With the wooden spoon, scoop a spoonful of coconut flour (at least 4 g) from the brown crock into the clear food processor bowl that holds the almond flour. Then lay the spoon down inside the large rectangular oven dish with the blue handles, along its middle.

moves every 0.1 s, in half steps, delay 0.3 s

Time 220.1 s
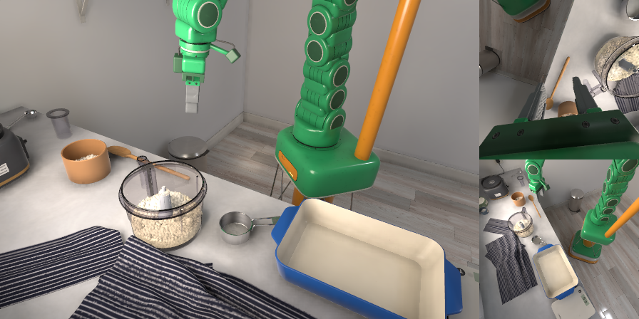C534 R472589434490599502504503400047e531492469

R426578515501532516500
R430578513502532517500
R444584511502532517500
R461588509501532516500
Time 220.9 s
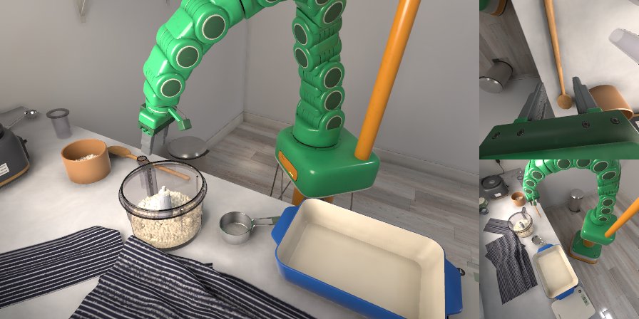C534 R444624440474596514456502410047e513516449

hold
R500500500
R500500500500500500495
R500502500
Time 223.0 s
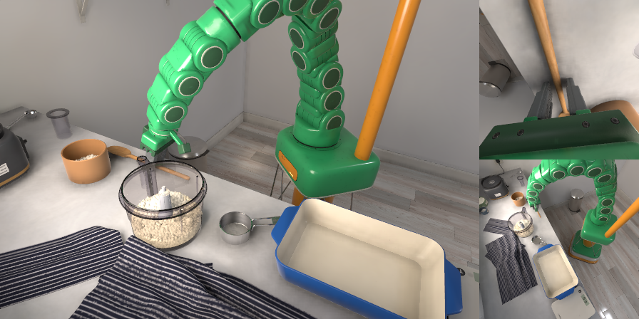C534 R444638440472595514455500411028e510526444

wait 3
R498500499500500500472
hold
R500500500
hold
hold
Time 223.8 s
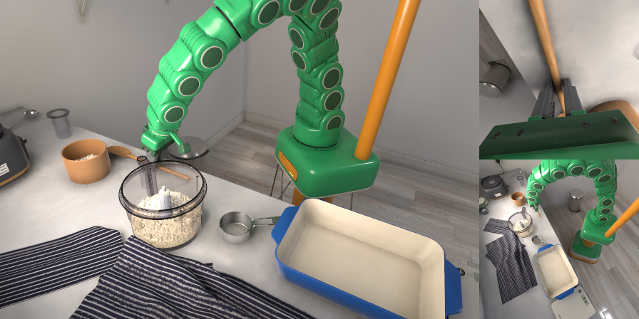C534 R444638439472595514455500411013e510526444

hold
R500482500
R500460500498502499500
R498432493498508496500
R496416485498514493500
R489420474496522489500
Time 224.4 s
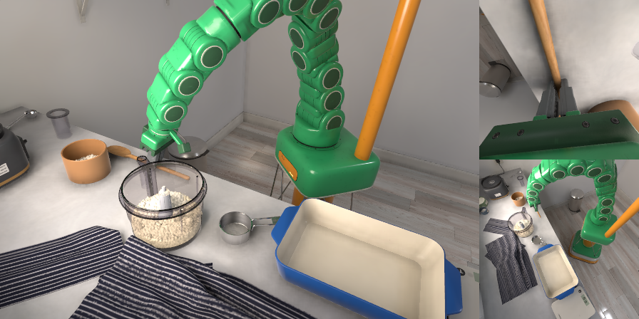C534 R444636439472595514455500411010e510525444

R484432468491528486500
R479448467488530486500
R477454470488532486500
R474456471488532486500
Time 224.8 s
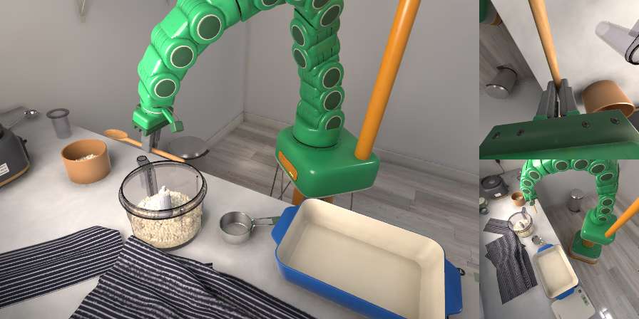C534 R443619436478597514446500416010e511517447

R474458475487530488500
R479472484489524492500
R484482491492516494500
R492490494
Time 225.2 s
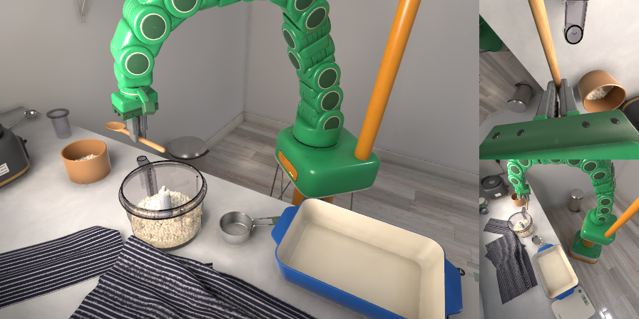C534 R438608429491599509427500431010e501514451

hold
hold
hold
R494492491495502496500
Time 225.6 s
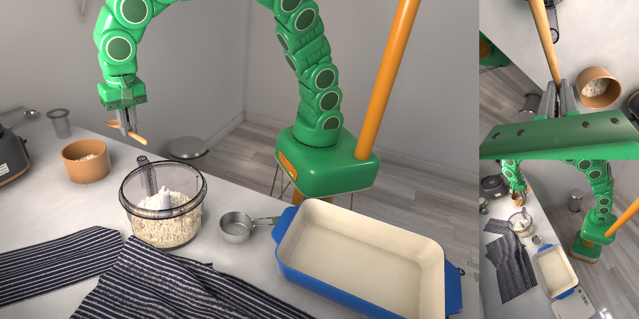C534 R435603427497600504419500441010e494514454

R488484479490504493500
R478476466484508488500
R469468455476510485500
R461462449470510483500
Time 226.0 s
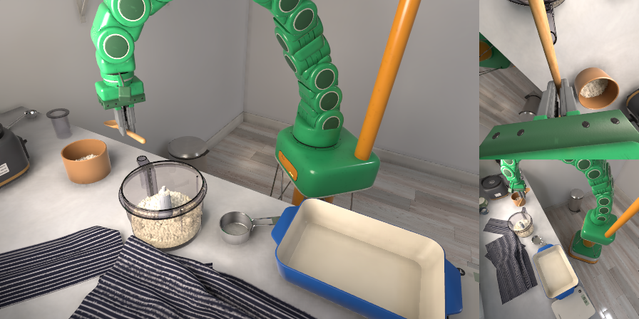C534 R434602425499600502419500442010e493513454

R458460449469512482500
R457464453469512482500
R457466458468512483500
R456474465466510482500
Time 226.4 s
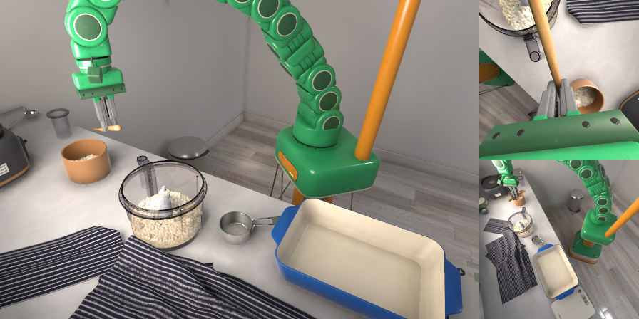C534 R427595415510598484415500448010e481516459

R459480472465510484500
R464496485466508485500
R470510500468506486500
R479528512472504487500
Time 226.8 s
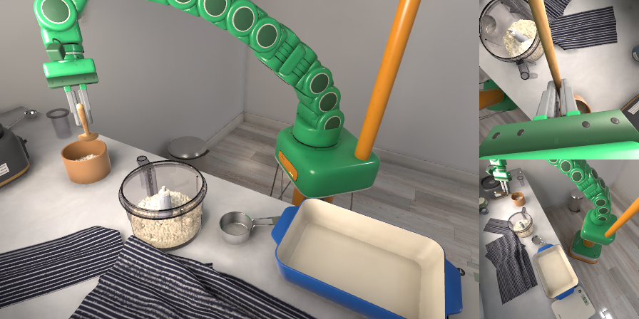C534 R418588407520590461411500455010e465525466

R487540520478502489500
R492544517486500495500
R493540512494500498500
R498534506506500502500
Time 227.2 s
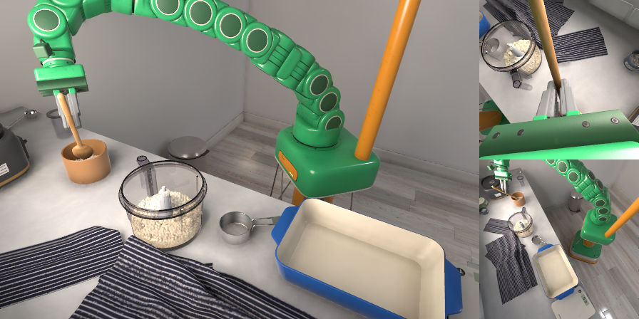C534 R412591408527576442409500458010e455534475

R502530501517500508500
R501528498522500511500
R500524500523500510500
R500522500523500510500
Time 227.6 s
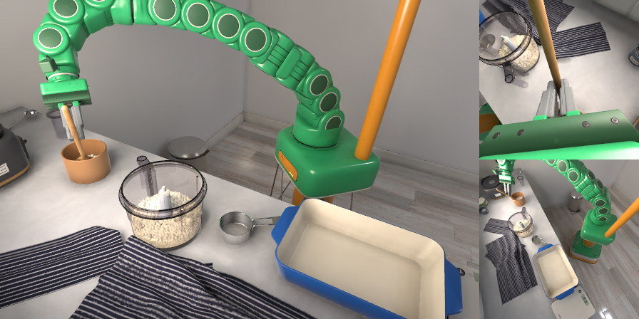C534 R411600410528576441409500458010e453538478

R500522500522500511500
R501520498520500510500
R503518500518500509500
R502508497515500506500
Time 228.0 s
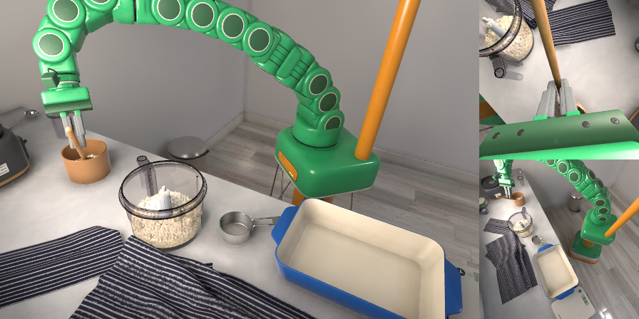C534 R411605409522586454409500458010e456536471

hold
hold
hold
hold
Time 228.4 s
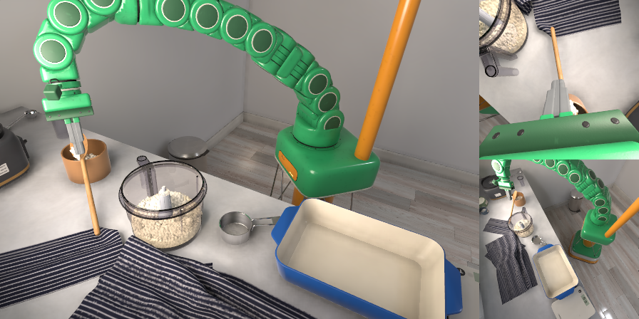C534 R411608409516592465409500458000e459535465

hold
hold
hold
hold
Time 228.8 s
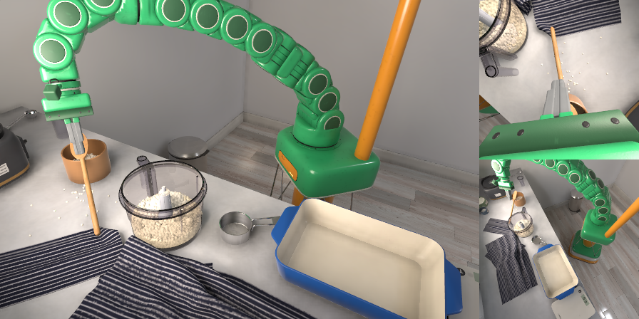C534 R411608409516592465409500458000e459534464

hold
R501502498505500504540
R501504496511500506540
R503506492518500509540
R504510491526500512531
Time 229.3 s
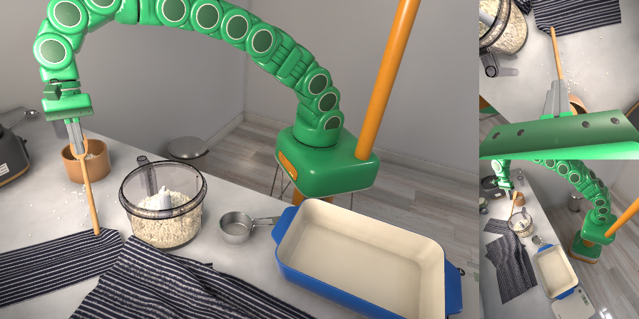C534 R411608409516593466409500458000e459534464

R505512486531498515500
R504512488531498515500
R505510486534500515500
R505512486534500515500
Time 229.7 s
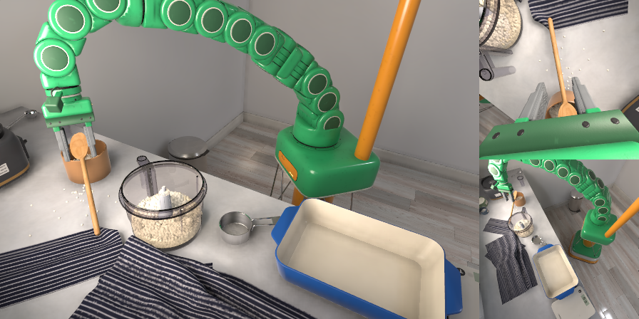C534 R412610407509598481409500458047e463534457

R505512486532498517500
R505508486532498517500e525532434
R506508485534498515500e527536428
R506508485532500514500e528538426
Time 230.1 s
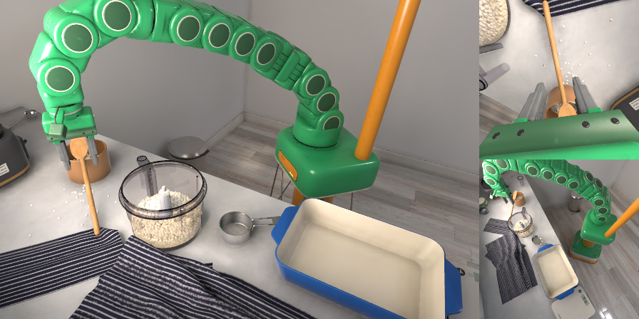C534 R413613404498600506410500457047e468538443

R506508485532500517500e529544424
R504506485532498517500e531550425
R505506486532498514500e532552424
R506506485529498514500e535550423
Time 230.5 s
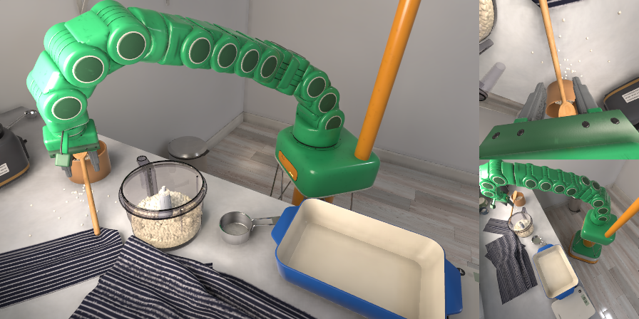C534 R415615401486595529410500456047e474546428

R506504489523500512500e530534440
R505504494515500506500e524522458
R501502498508500503500
hold
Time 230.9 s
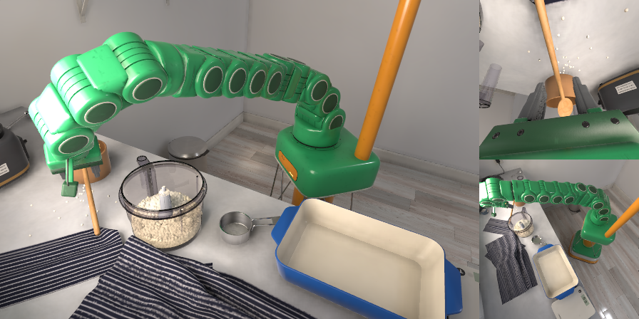C534 R416616397476584549410500456047e480556412

hold
R501514506501500498495
R500530507498500499486e506488499
R498538509497498498500
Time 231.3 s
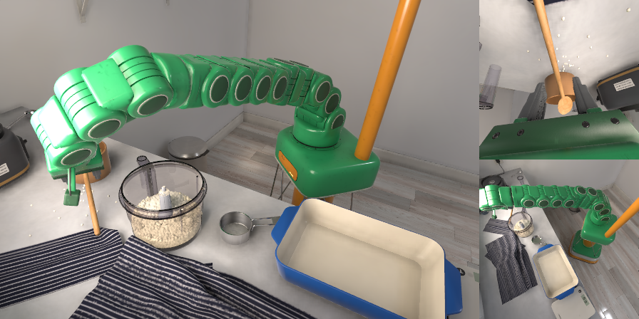C534 R416616397474581553410500456047e484559407

R500540507497498498493
R498534506496500499500
R498528503
R499516504
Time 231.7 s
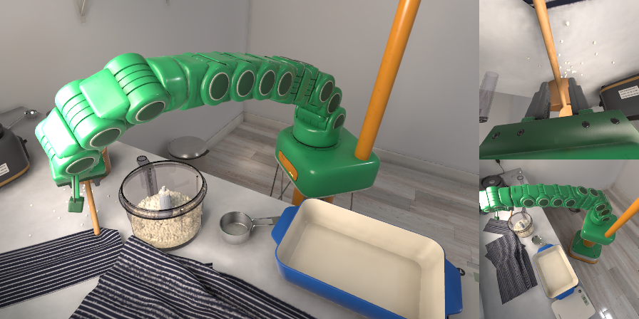C534 R416624399475582552410501456027e484558407

hold
hold
R500500500498500499474
R500500500
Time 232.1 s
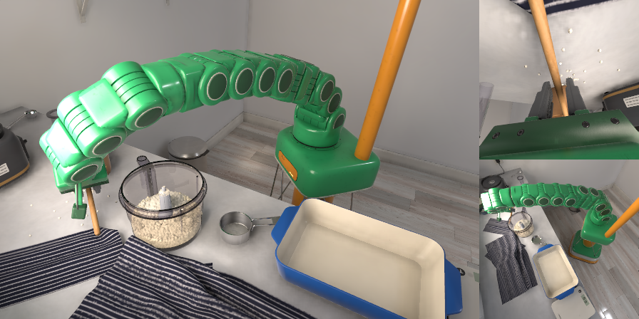C534 R416629400476582551410501456026e483559408

hold
hold
hold
hold
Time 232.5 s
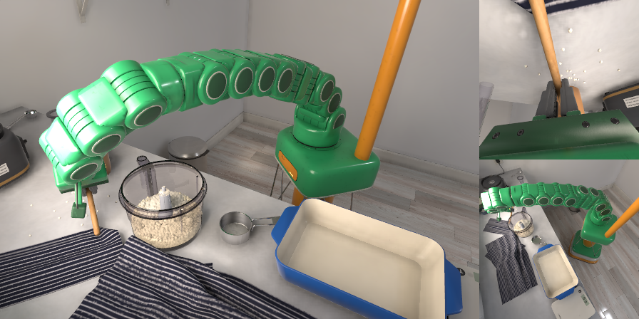C534 R416629400476583551410501456011e483558408

R500482500
R498462503497498500500
R496442505486498502500
R495432506476496505500
R492438504471496508500
R494452505468496509500
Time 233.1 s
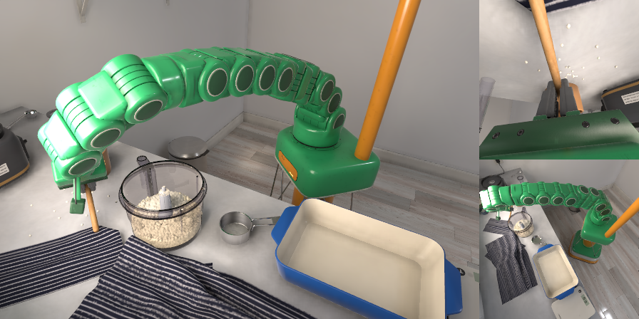C534 R415625400475583549411500455011e483556409

R491456506464496511500
R491462506464498511500
R492464507466500512500
R491464508465500514500
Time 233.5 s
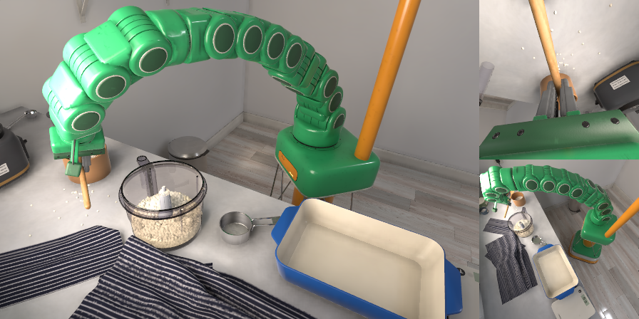C534 R414612401469590531412486454011e486537422

R490464510465502514500
R489466512466502512500
R489466512466504512500
R488468513467506511500
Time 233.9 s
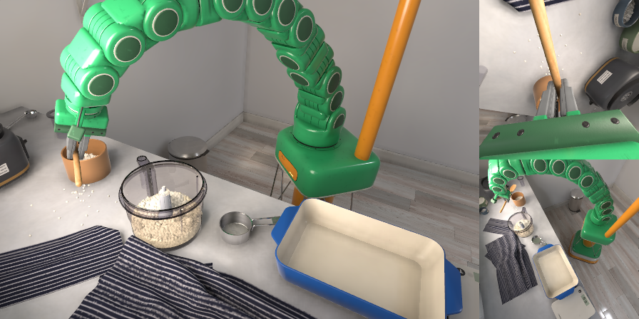C534 R411604402460591507415466460011e490523438

R490472513474504508500
R493482510484502505500
R495490506492502504500
hold
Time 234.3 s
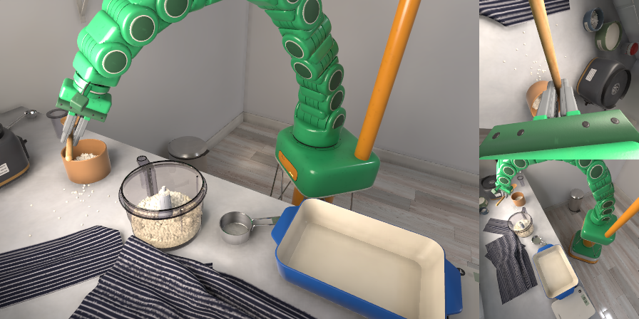C534 R409596405452586485418450473011e493515454

R500500500500500500500
hold
R500498500
R502496497497500498500
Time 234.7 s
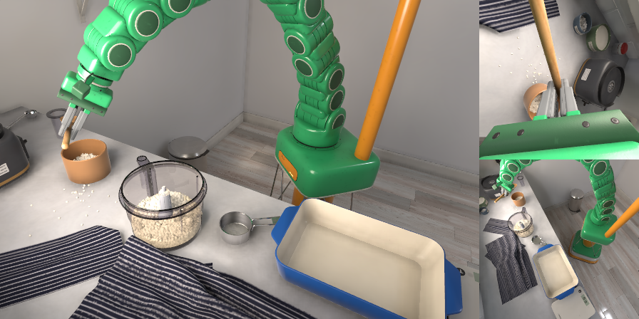C534 R407594406449583479419445479011e493513458

R506494495489500494500
R509488492480500490500
R512484487472498487500
R515484486468498486500
R514484488466500485500
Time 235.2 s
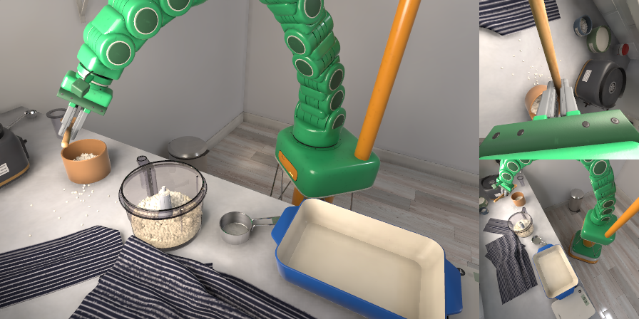C534 R408593406451584476418446481011e493513460

R512486494468500483500
R510490497468498483500
R506494502466498485500
R504498505466500485500
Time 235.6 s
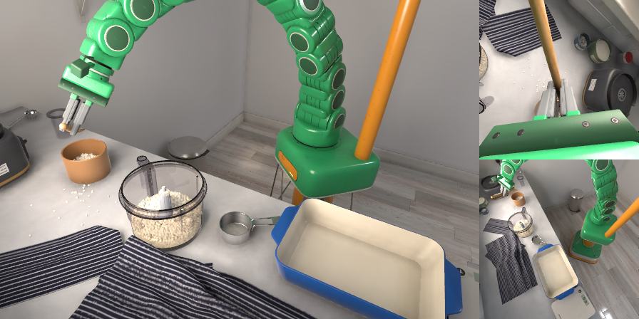C534 R411590403459581457413452492010e489514473

R499510514466500485500
R496526519469500485500
R493538520475498486500
R491542518482500491500
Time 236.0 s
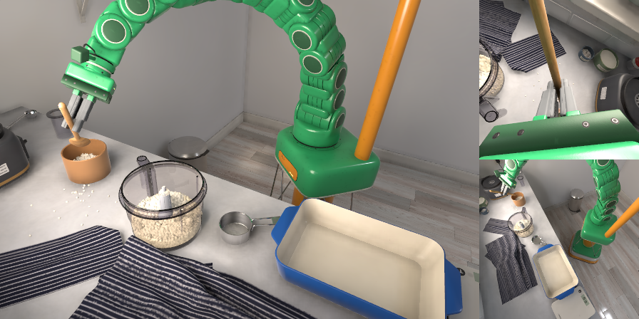C534 R412588404469572438408462503010e484521487

R494542515e483538522
R496538509e488514506
R495534506509500504500e493494490
R499530502517500508500
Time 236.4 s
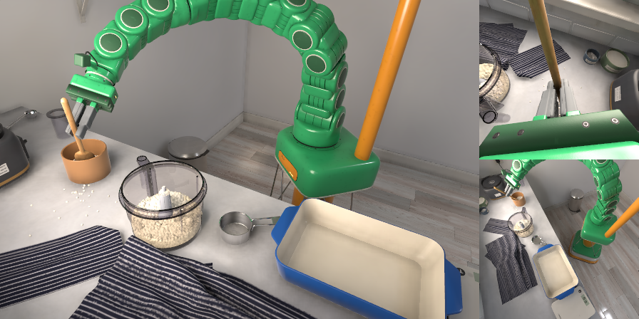C534 R410596408475561425404472509010e479535499

R503526500523500510500
R502526501523500510500
R498524503521500508500
R498524503520500507500
